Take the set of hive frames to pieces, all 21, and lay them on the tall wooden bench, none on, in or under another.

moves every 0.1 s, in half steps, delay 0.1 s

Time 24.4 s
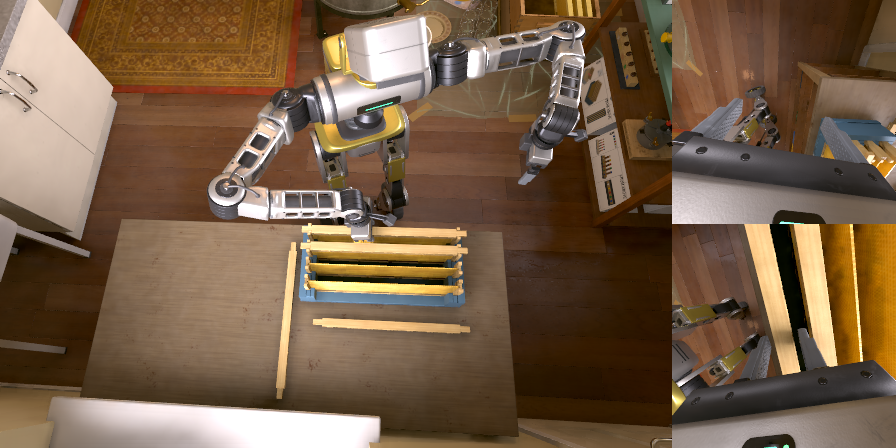C571 R512785343525597499495500400039e428715342 L619764385500600500478500403110e639724452

hold
R500500500500500498461
hold
hold
hold
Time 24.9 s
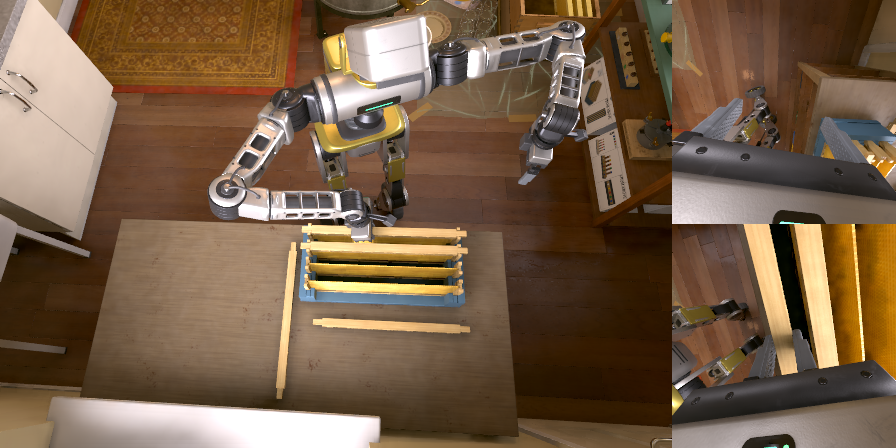C571 R512786343526597499495500400024e428715342 L619764385500600500478500403110e639724452

R500496500
R499480502
R499460502
R500448500
R500448500
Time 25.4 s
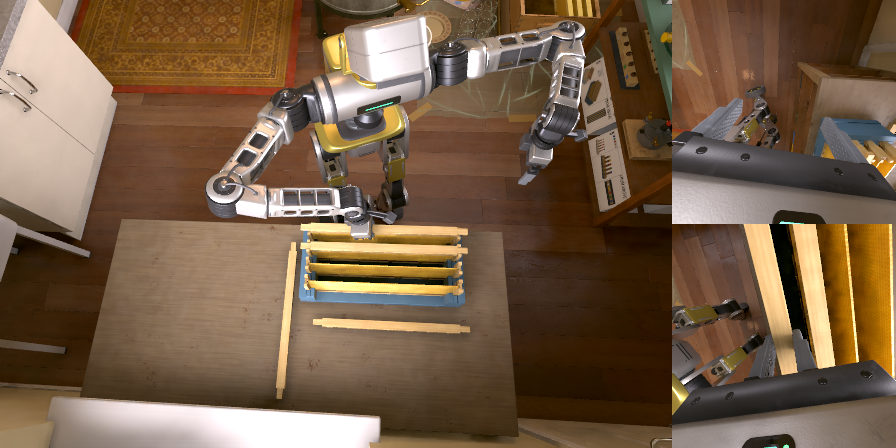C571 R512780343526597499495500400024e427714343 L619764385500600500478500403110e639724452

R500468500
R500490500
hold
hold
R464500504
R429498511
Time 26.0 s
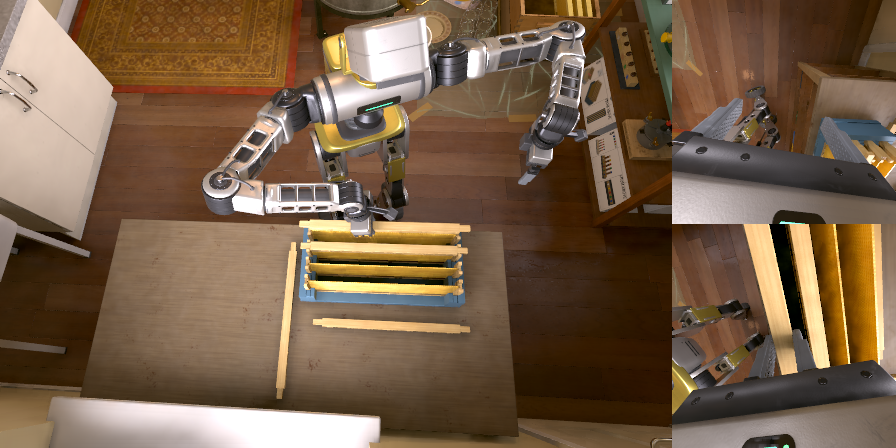C571 R512774343526597499495500400024e426711344 L619764385500600500478500403110e639724452

R407498514500500500500e412512560
R401498515e408524571
R397496516e409536585
R393496515
R393494515
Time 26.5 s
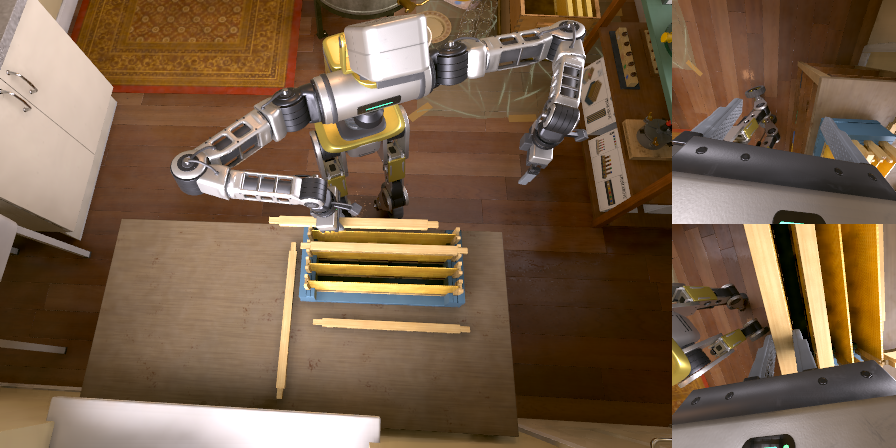C571 R488773346526597499495500400024e403717362 L619764385500600500478500402110e639723452

R393494515
R393496515
R393498515
R395496515e480558607
R395496515e493556598
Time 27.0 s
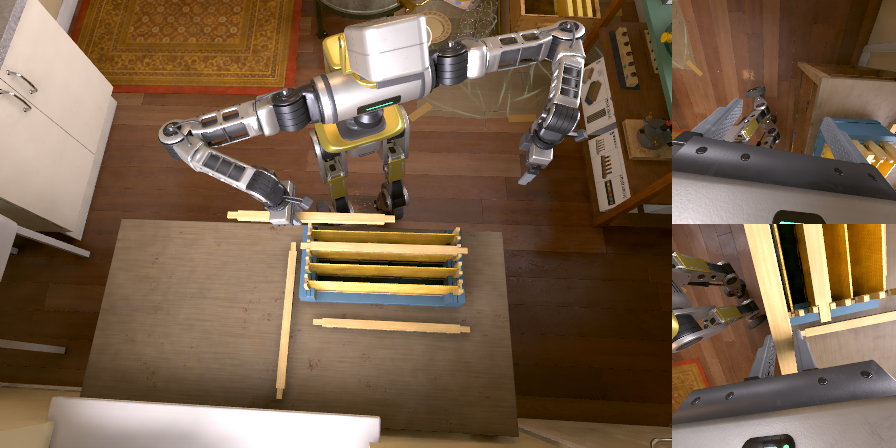C571 R458772350526596499495500400024e387732393 L619764385500600500478500402110e639723452

R393496517e503548590
R391496518e507526581
R393496515e506500570
R396494512e504478567
R396496510e503458557
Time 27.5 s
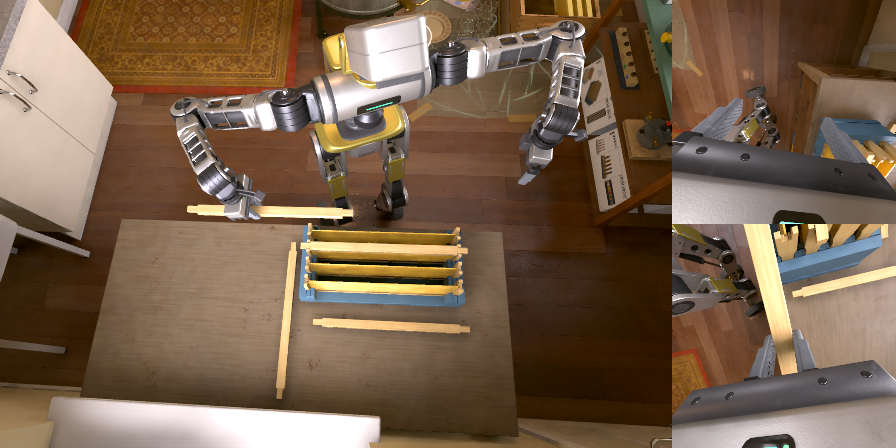C571 R429771355526596499495500400024e387742418 L619764385500600500478500403110e639723452

R393502509e504450550
R393514509e505456538
R396528510e506482525
R410552509
R429576505
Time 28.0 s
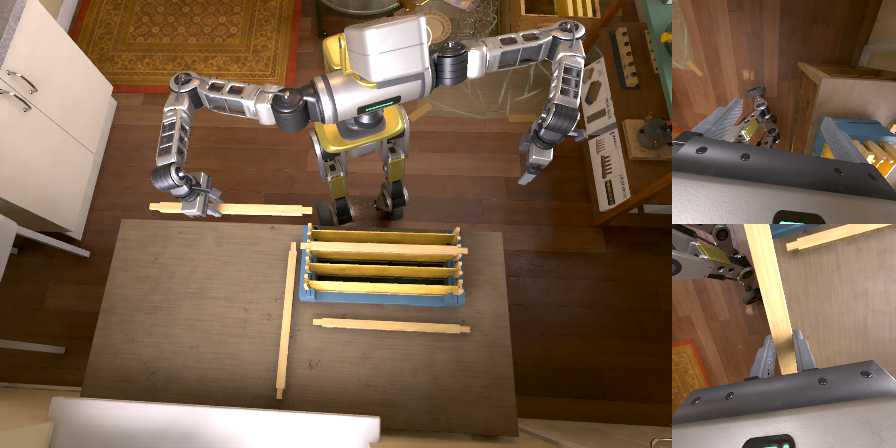C571 R401774358526597499495500400024e388733430 L619764385500600500478500402110e639723452

R453592503500502502500
R476600502e501518498
R492604502e501524494
R500602502e498516490
R502594501e497512488
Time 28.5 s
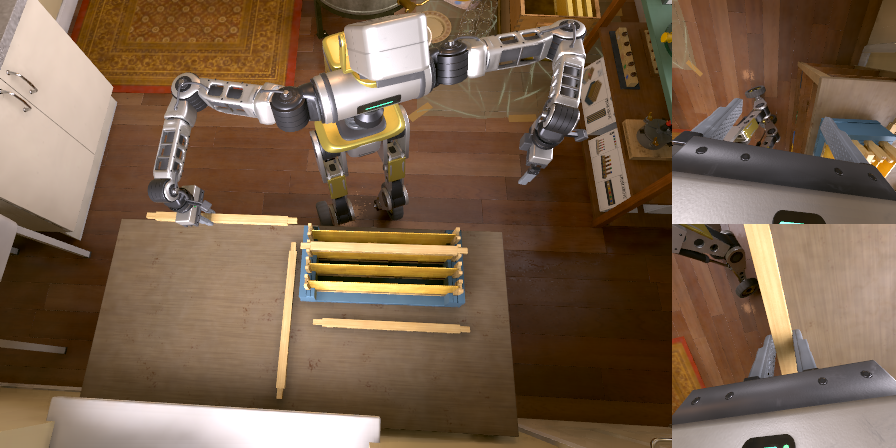C571 R389799359526597499494501400024e389736430 L619764385500600500478500403110e639723452

R500580502e498516484
R498564500e499514486
R500548498e499514486
R500528498e498504492
R500514500500500500517e499502496
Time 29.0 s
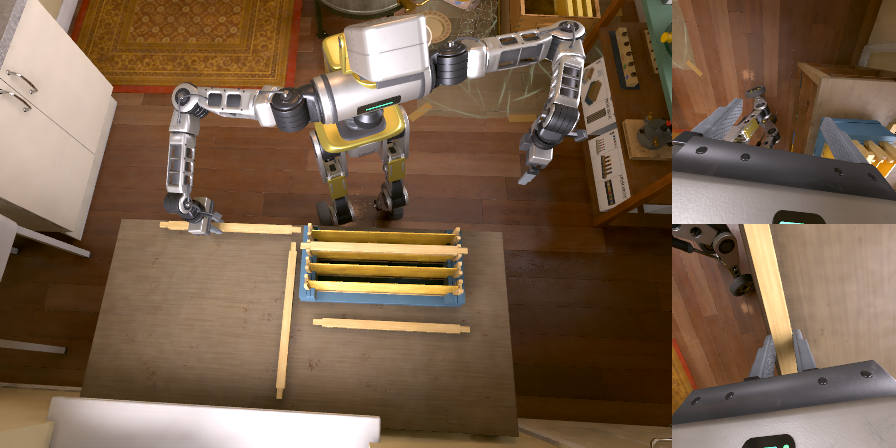C571 R390820360526597499494501400024e388740426 L619764385500600500478500403110e639723452

R500506502500500500500
hold
hold
hold
hold
R500470502
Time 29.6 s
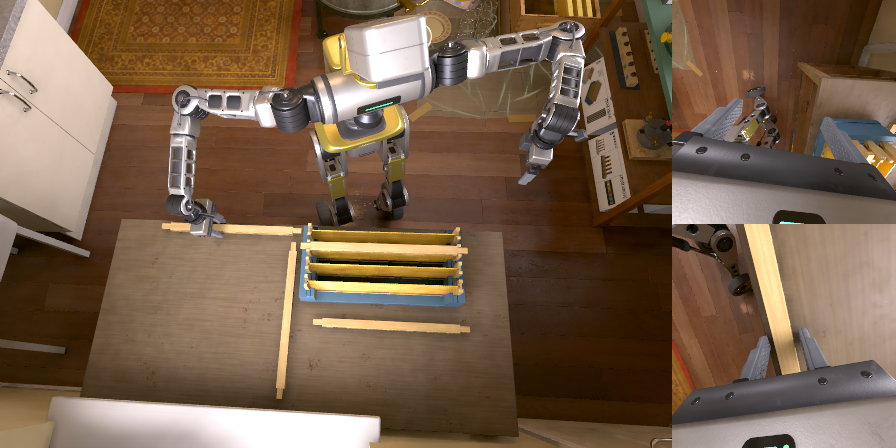C571 R390822359525597499494500400041e388740425 L619764385500600500478500402110e639724452

R502438501
R503414503e504480524
R500402502e505488521
R500398500e504488516
R501396498500500500503e500480510
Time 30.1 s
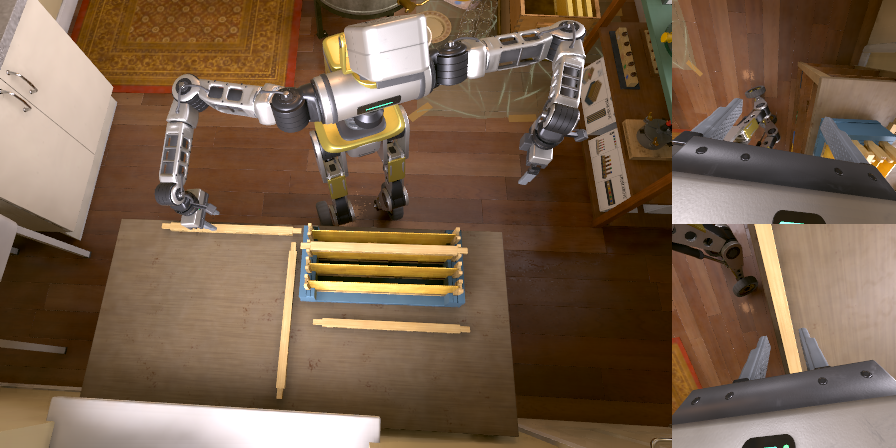C571 R390802360525597498494500400041e389737430 L619764385500600500478500403110e639723452

R513398495e499480502
R529400491502500500495e497486495
R549412488502500501500e495490489
R569430488501498504500e494490483
R586454482501498504500e492492475
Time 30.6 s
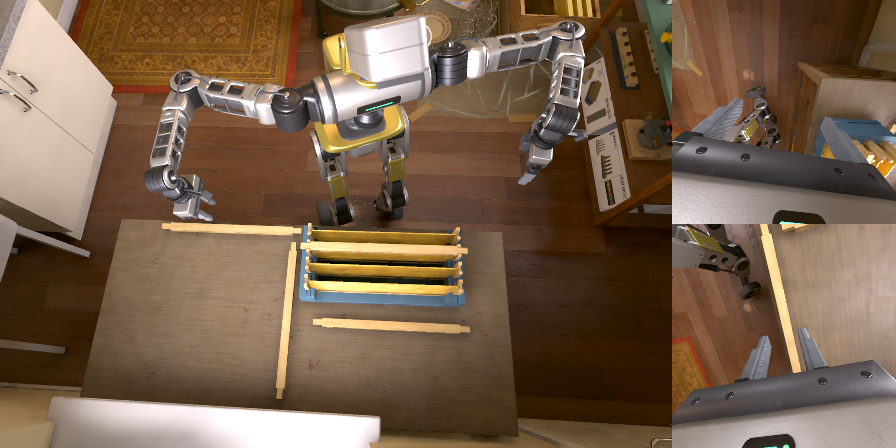C571 R398775358524597498494500400039e388733430 L619764385500600500478500403110e639724452

R596476479501500504500e491496461
R599492474501500504500e488494451
R599500474501500504500
R601502474501500504500
R599504476499500504500
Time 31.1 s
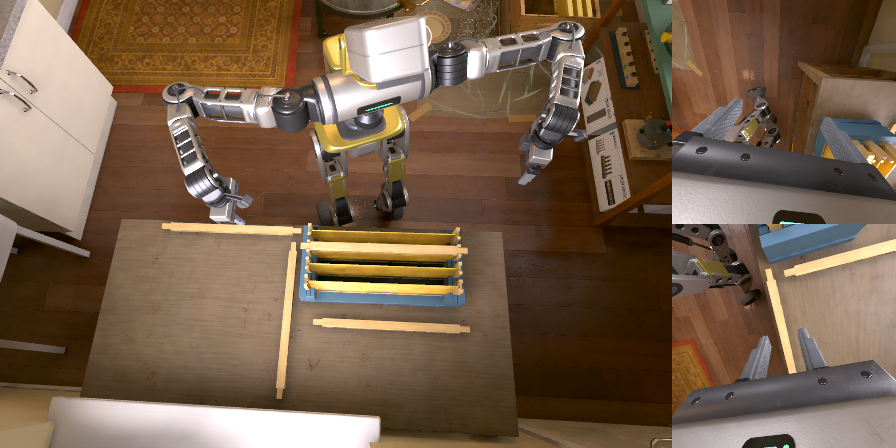C571 R424771352519598499495500400039e386730419 L619764385500600500478500403110e639724452

R600506478499500506500
R602504478501500506500
R601504476501500504500
R602504478499500504500
R602504478499500504500e543496379
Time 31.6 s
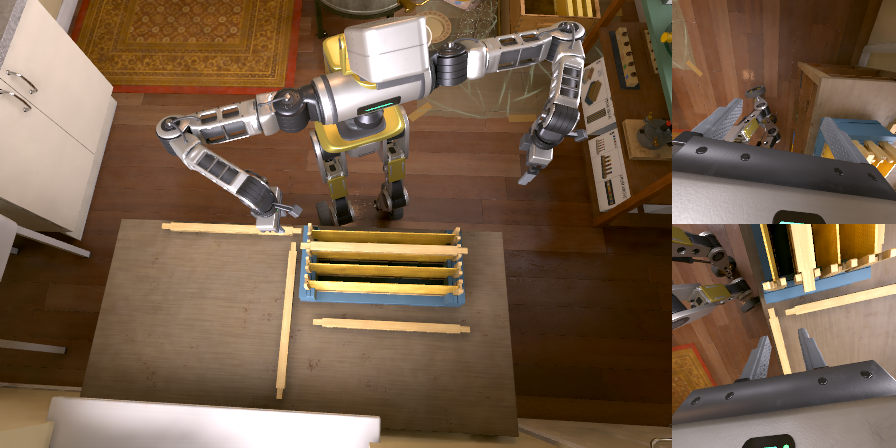C571 R452772345513599500495500400039e387728392 L619764385500600500478500403110e639724452

R601504476499500504500e556492382
R601504476499500504500e569490385 Le499494502
R602504478501500504500e583492392
R602506478501500506500e589496401
R600506478499500506500e595498414
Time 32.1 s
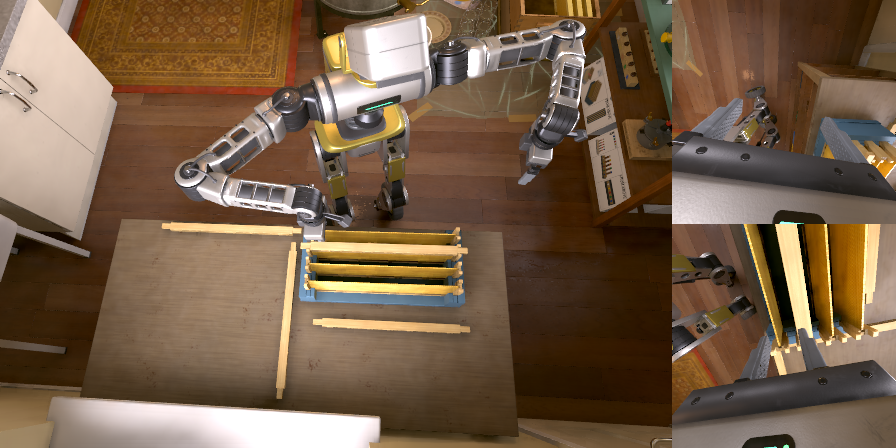C571 R480773339507600500495501400039e404726359 L619764385500600500478500403110e639723452

R599506476499500504500e598494427
R599504476499500504500
R601502476499500504500
R598502479499500504500
R584500482501498504500
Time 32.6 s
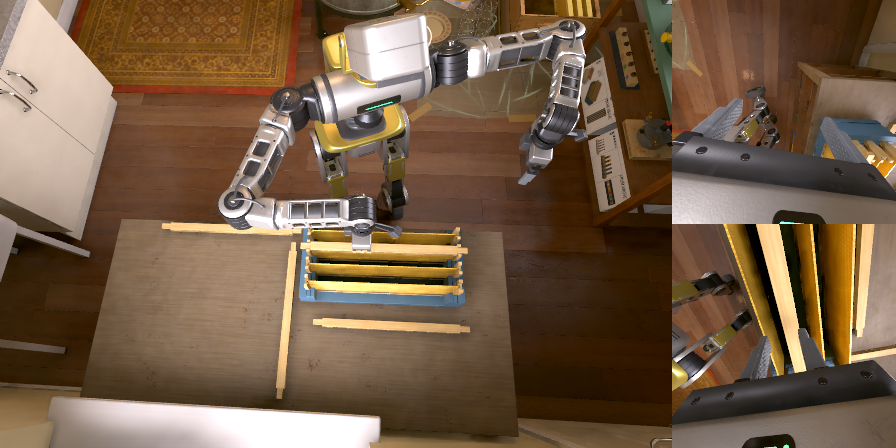C571 R508775333501600500495500400039e432725339 L619764385500600500478500403110e639723452

R565500487
R535500492498500500500
hold
R500500498
hold
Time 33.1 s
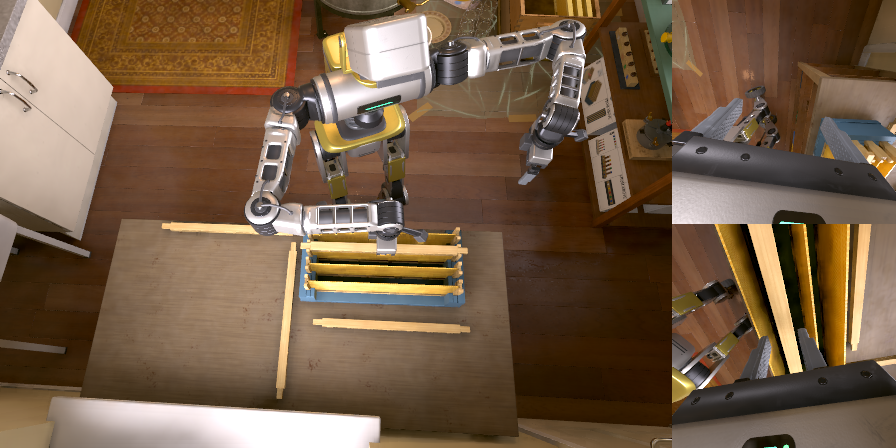C571 R520775330499600500495500400039e448724335 L619764385500600500478500403110e639723452

R500504500
R500520500
R500538500
R498544500
R498540500
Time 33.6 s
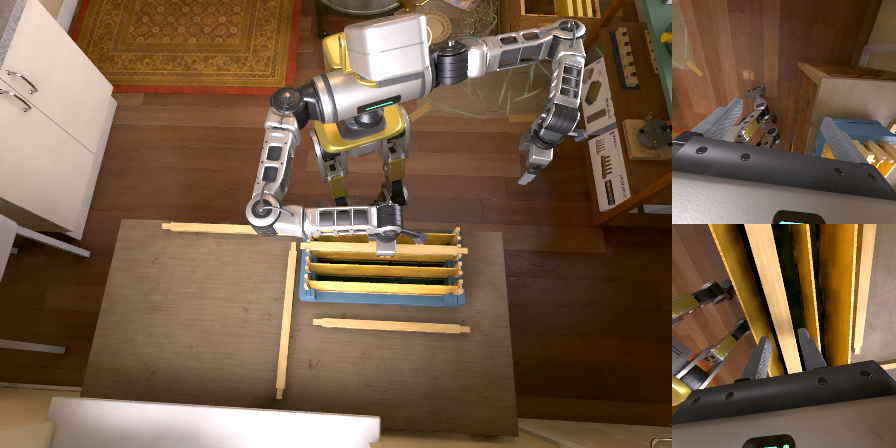C571 R520780330500600500495500400039e448726335 L619764385500600500478500403110e639723452

R498528500
R500516498
R500508500
hold
hold
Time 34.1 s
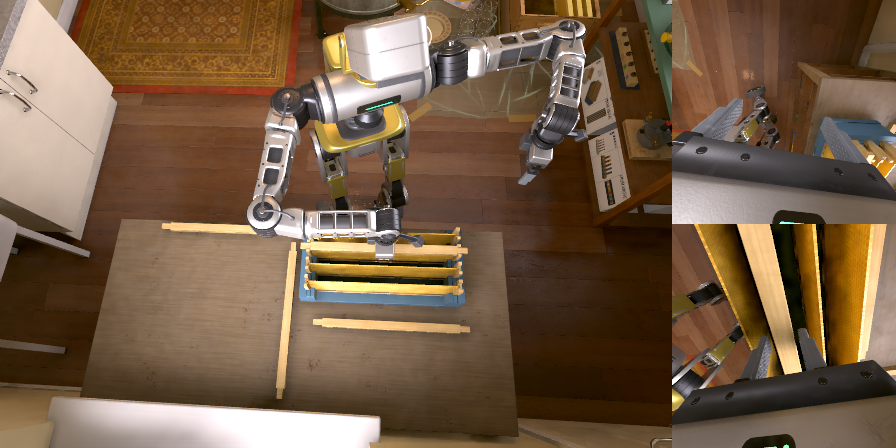C571 R519786330500600500495500400039e448730335 L619764385500600500478500402110e639723452

R500500500500500500461
hold
hold
hold
R500496500
R500480500
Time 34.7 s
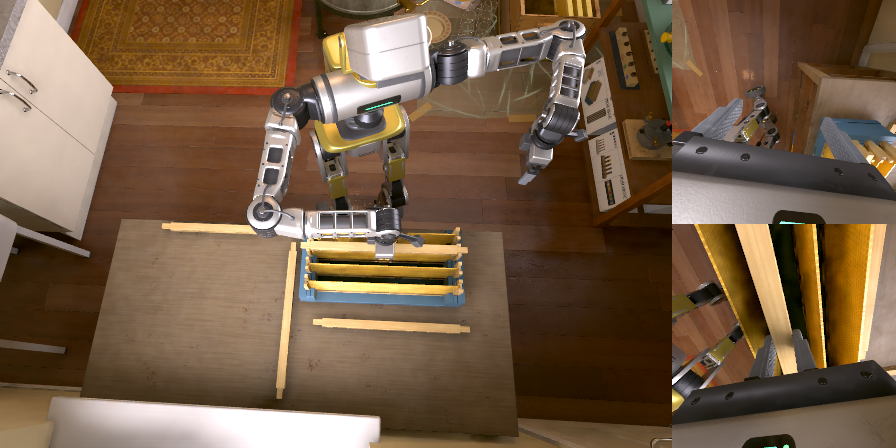C571 R519786330500600500495500400024e448730335 L619764385500600500478500402110e639723452

R500462500
R500450500
R502448500
R500468500
hold
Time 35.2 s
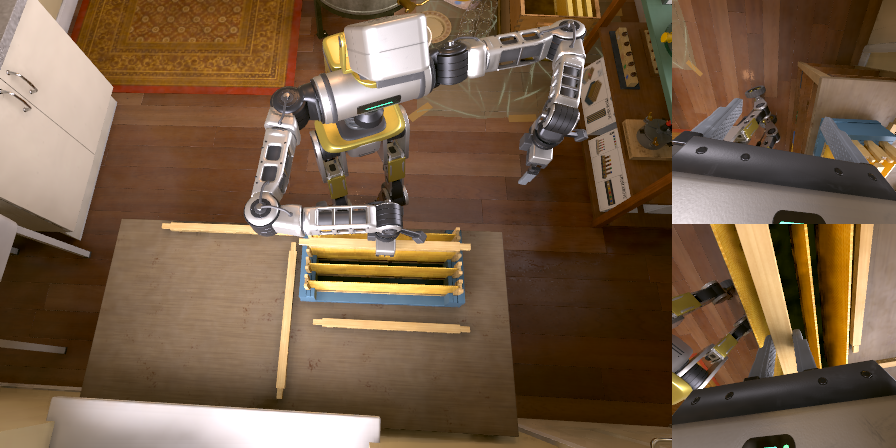C571 R519776330500600500495500400024e448725335 L619764385500600500478500403110e639723452

hold
hold
R466500504
R428500507e428492517
R406498512502500500500e406498527
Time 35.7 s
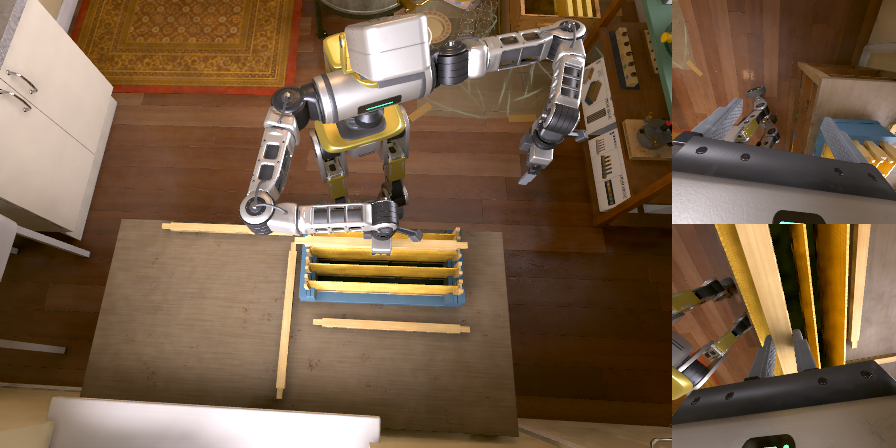C571 R514775331500600499495499400024e445725336 L619764385500600500478500402110e639723452

R399498516e404504535
R399500516e403504544
R399500516e408502553 Le501506498
R397498514
R395498515
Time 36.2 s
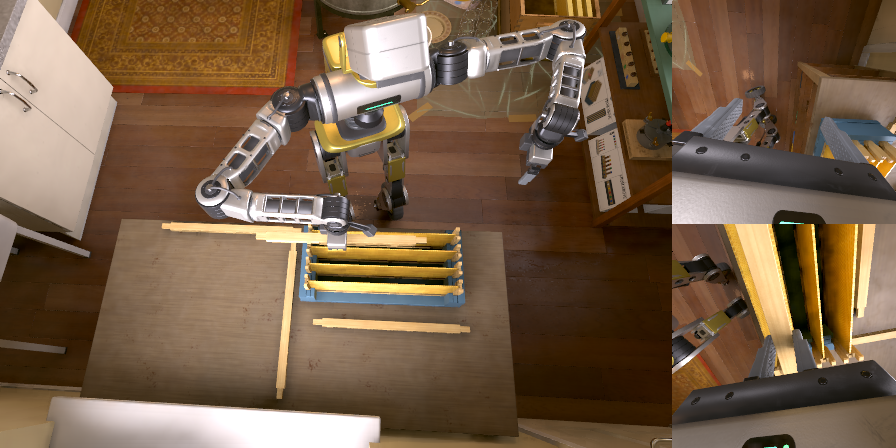C571 R487775335500600500495500400024e418725346 L619764385500600500478500403110e639723452

R395500515
R395504515
R394502511
R392502511
R394502513
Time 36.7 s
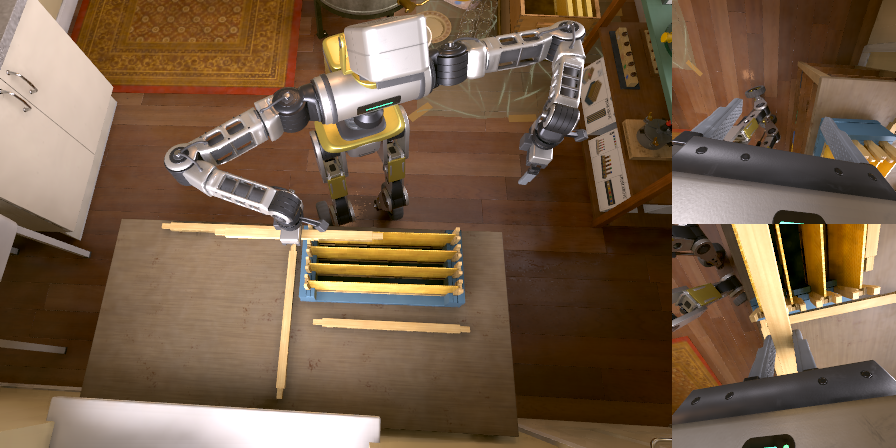C571 R457775338500600500495500400024e396727370 L619764385500600500478500403110e639724452

R398500514
R398498514
R398498514e479506591
R397498514e487510583
R397498514e493508576 Le501504498
